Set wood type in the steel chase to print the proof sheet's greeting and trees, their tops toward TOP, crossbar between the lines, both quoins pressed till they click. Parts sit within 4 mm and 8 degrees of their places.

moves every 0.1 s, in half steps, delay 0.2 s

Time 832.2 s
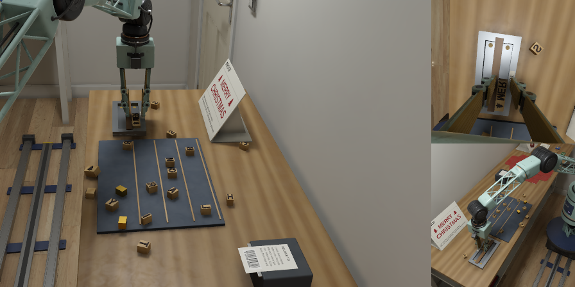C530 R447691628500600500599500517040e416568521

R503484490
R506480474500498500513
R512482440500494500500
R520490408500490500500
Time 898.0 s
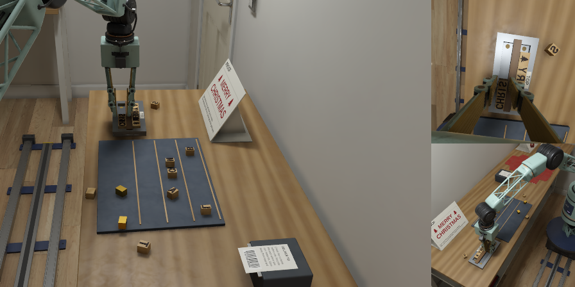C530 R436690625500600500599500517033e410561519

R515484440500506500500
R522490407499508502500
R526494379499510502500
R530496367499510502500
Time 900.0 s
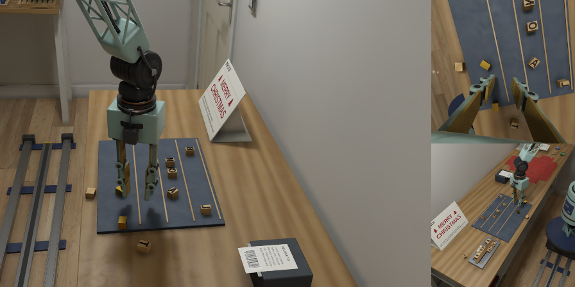C530 R465686504500600503599501483046e425505451

R530502377493510499500
R526508395493508499500
R518510430494506498500
R510508462
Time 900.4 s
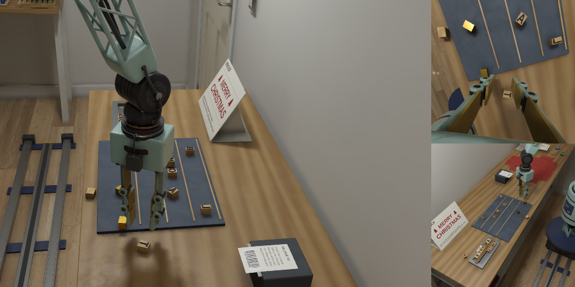C530 R471687478499600502597501476046e429500436

R504506485
hold
hold
R502500501497500500500
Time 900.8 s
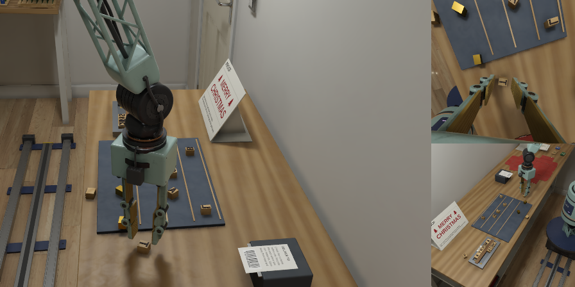C530 R473688470500600501597500474046e431499432

hold
hold
R500512500500500500491
R502524501
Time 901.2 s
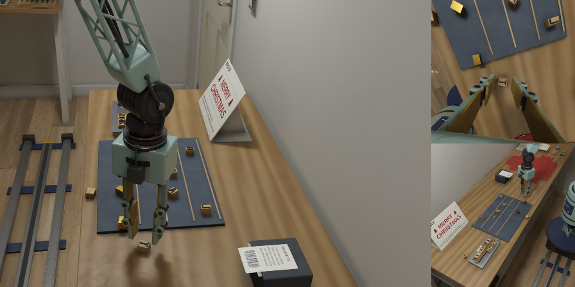C530 R473688470500600500597500474046e432500433

R502528501
R500520500
R500512500
R500506500500500500481
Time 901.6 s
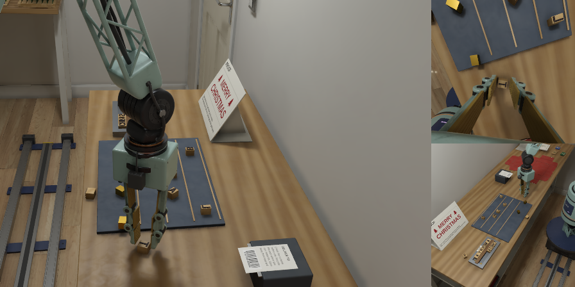C530 R473693470500600500597500474037e434502435

hold
R500502500
hold
hold
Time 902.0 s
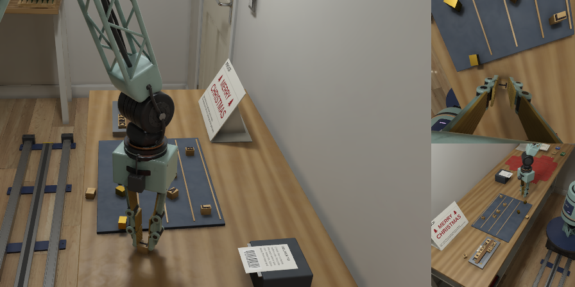C530 R473694470500600500597500474024e436503436

R500490500
R499476502500500500490
R497458510
R495450525500498500500
R487458557500494500500
R478476590500492500500
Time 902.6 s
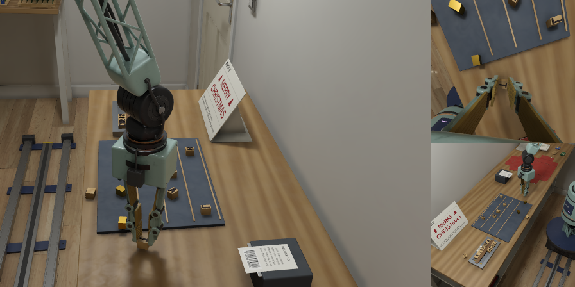C530 R473689471500600500596500474024e432500434

R471492618499490502500
R469498630500488503500
R467502636503488503500
R467502636506488502500
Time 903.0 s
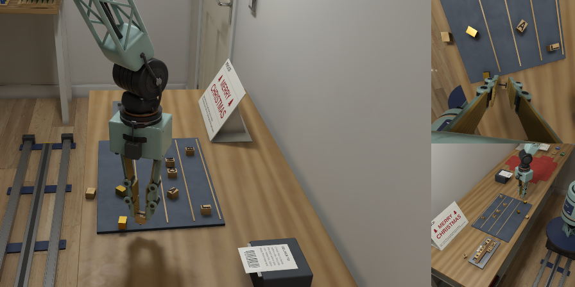C530 R469683487501600498598499479024e425500439

R465502634506488502500
R467502636506488502500
R466502637506488502500
R467502636506488502500
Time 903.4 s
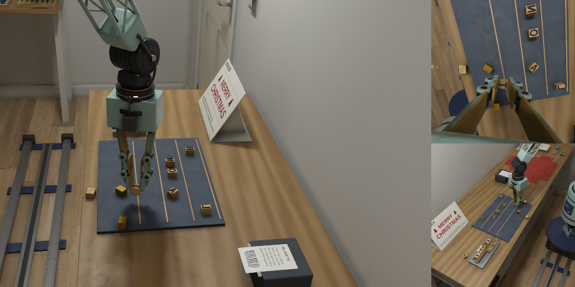C530 R462683515501600497599499487024e422506455

R467502636506488502500
R467504636506488502500
R467504638506488499500
R467502636506488499500
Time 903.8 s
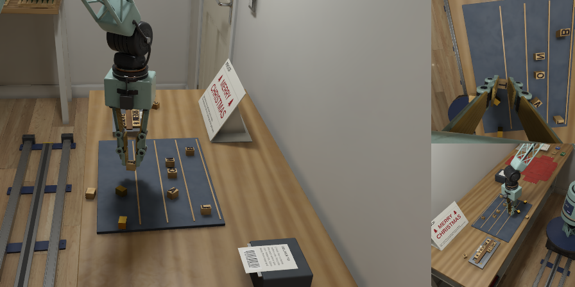C530 R456683539500600497600499494024e419514470

R467502636506488499500
R469502637506488502500
R469504637506488502500
R468504634507488501500
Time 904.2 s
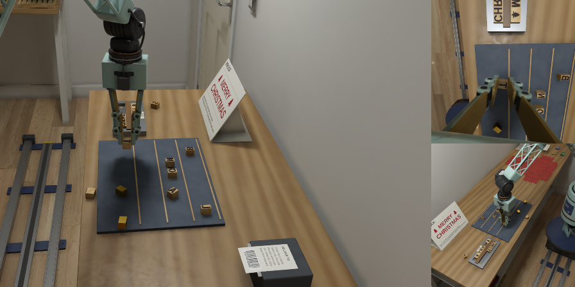C530 R449682567501600497600499503024e415525486

R468504631506488499500
R471504621506490499500
R478504593506492499500
R486504561507494501500
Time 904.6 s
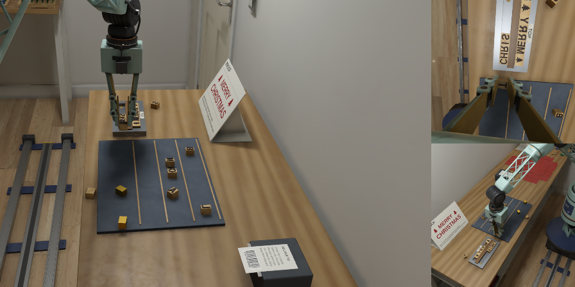C530 R441682598500600498599500512024e412539502

R495502532
hold
hold
hold
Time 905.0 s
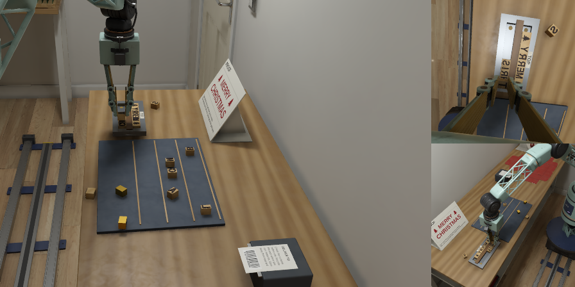C530 R437683612500600499599500517024e410548510

B501501500
B508507500
B519517500
B530526500
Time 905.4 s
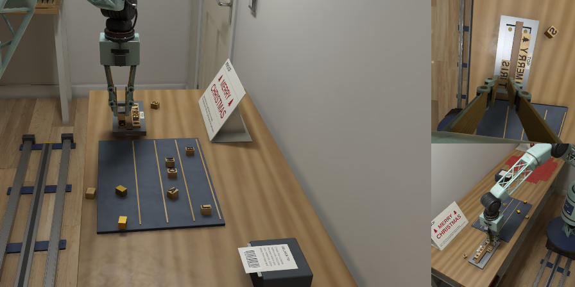C530 R437683612500600500599500517024e410547509

B534530500
B531527500
B521517500
hold
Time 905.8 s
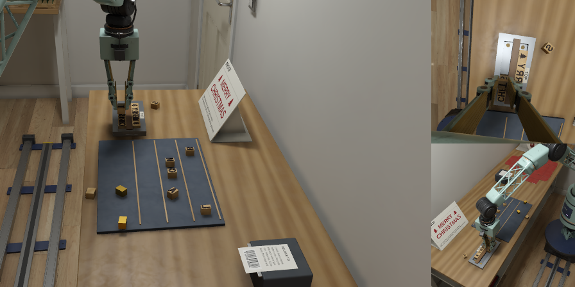C530 R435683626500600500599500517024e408547522

hold
hold
hold
hold
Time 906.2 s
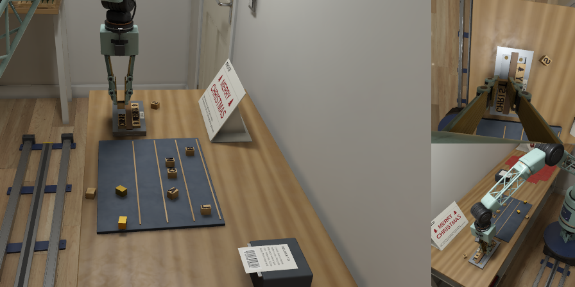C530 R434683633500600500599500517024e407548530

hold
R500504500
R500508497
R500512497
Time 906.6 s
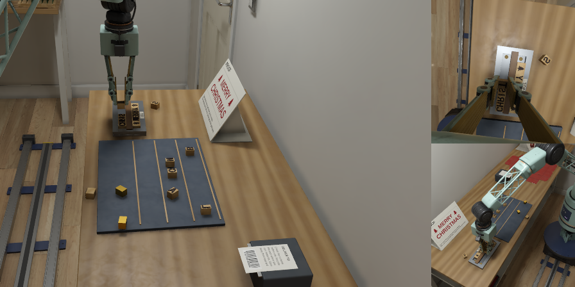C530 R434683632500600500599500517024e407548529

R500512497
R500516500
R500518500
R500518500
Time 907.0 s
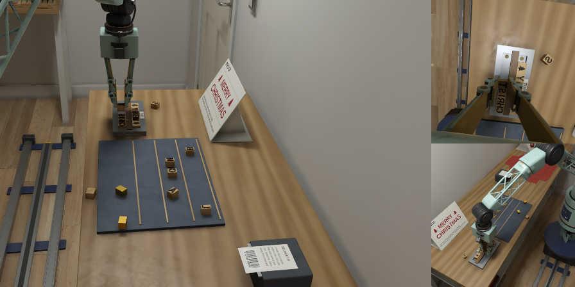C530 R434685632500600500599500517024e407548530

R500512497
R504506495
R507502495
R507502495
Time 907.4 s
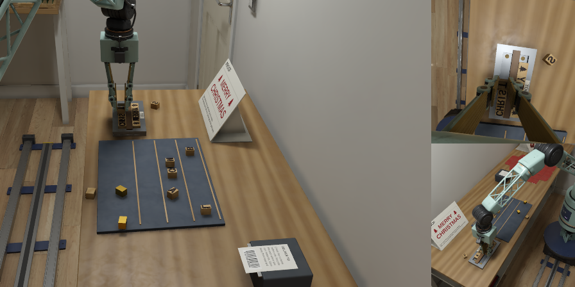C530 R434689632500600500599500517024e407550531

R504504495
R501508496
R500512497
R498512499
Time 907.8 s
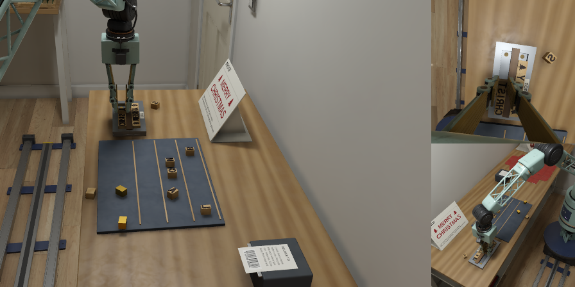C530 R435689631500600500599500517024e408549530

R498506499
hold
R500500500
hold
hold
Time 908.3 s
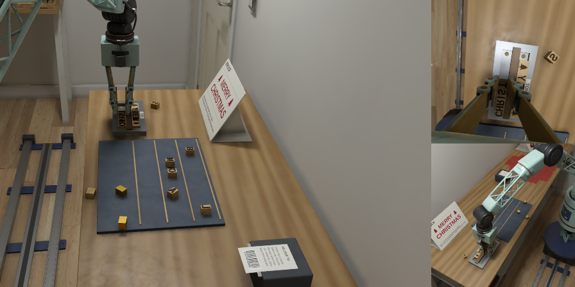C530 R435691630500600500599500517024e408550530

hold
hold
R500500497
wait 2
R501500498
hold
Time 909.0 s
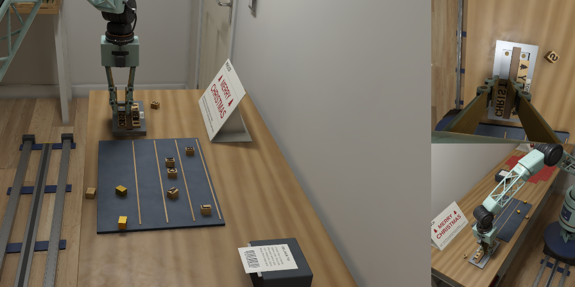C530 R435691630500600500599500517024e408549530

R501500498500500500515
R500498500500500500508
hold
R500496500
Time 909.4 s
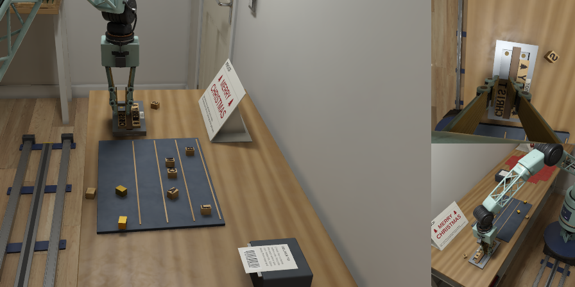C530 R435691630500600501599500517024e408549530

R500494500
R500492500
R500490500
R499486494500502500500
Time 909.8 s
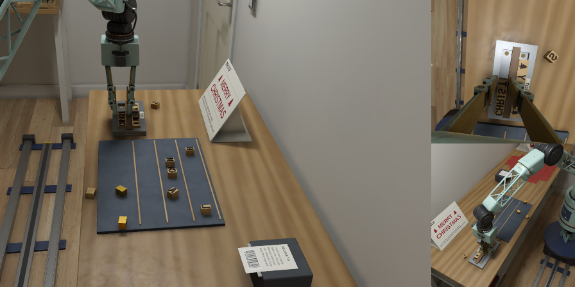C530 R435690630500600501599500517033e408549530

R499482486502506501513
R497484469504512501500
R497488453507520501500
R494492441508526499500
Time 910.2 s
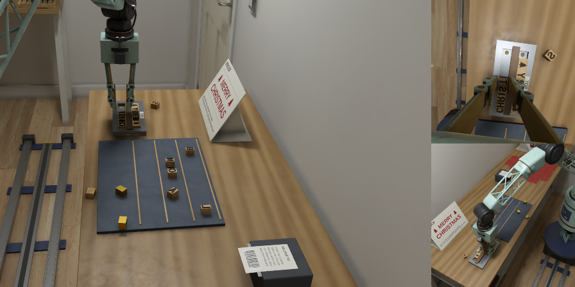C530 R434688629500600501599500515033e407546528

R495496437510528500500
R492498437510528500500
R492498434508528499500
R491496436507528501500
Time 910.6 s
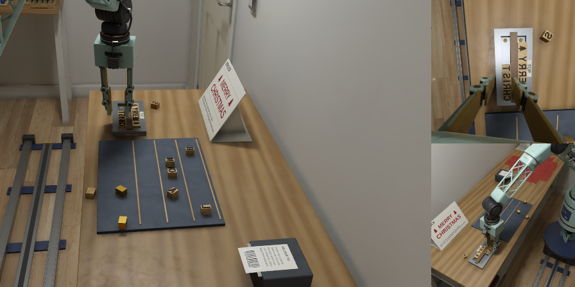C530 R434686618501600508600500498046e406535518

R492498434506530499500
R493498435507530498500
R491498436507528498500
R492498434507528498500
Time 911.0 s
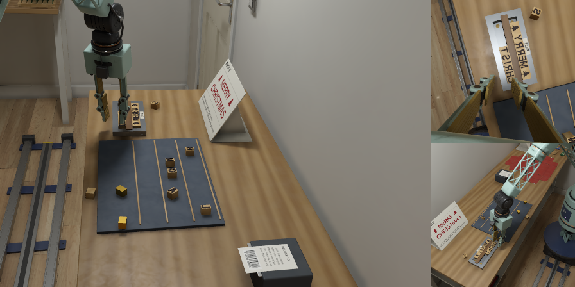C530 R432686604503599515597500477046e404524507

R492498434505528497500
R491500436507528495500
R491498438505528494500
R491498441504528495500
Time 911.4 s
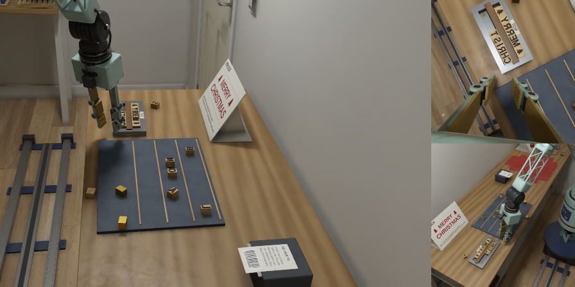C530 R431686591509597521590501457046e401515498

R493498445504526495500
R493500448504524495500
R492500452502522494500
R493500455502522494500
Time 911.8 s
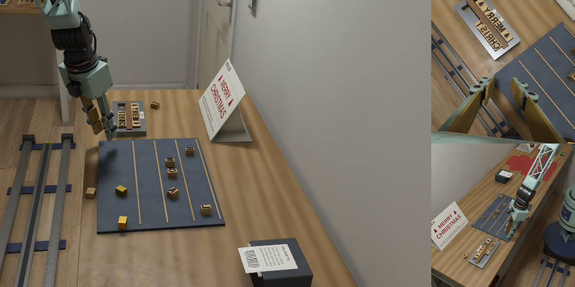C530 R429685578517596524580501440046e397509490

R493500455502522494500
R494500454502522494500
R494502454502522494500
R494500451502524494500
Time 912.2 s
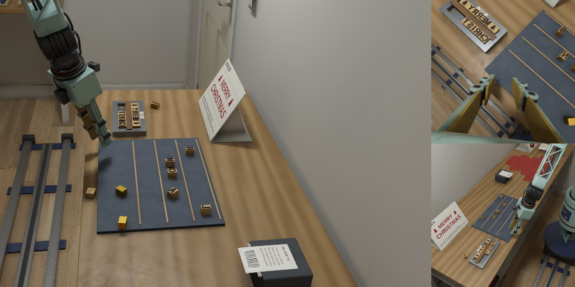C530 R427685568524594525570501428046e393506486

R493500448503526493500
R491502444502526491500
R490502440502528491500
R491502438503530490500
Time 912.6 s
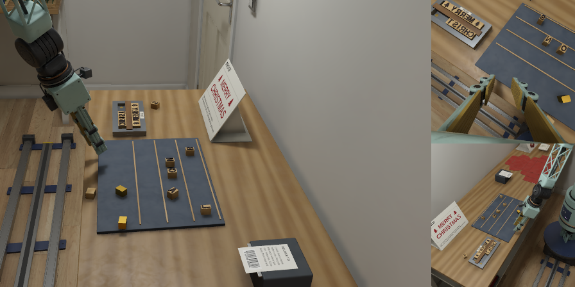C530 R426685558531592523557501418046e389504483

R492502437503532490500
R491502438500530490500
R491500438500530490500
R491502438500530490500
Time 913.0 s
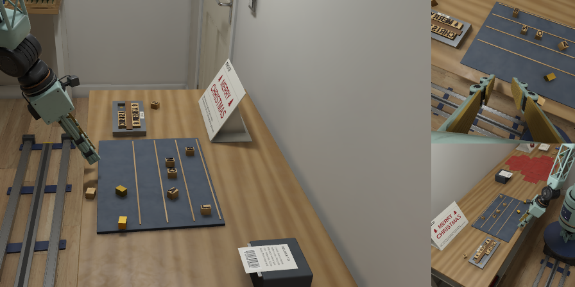C530 R424685546542589519539502408046e383502481

R491502438499532489500
R492502437498532490500
R491502438498532490500
R493504442498530490500
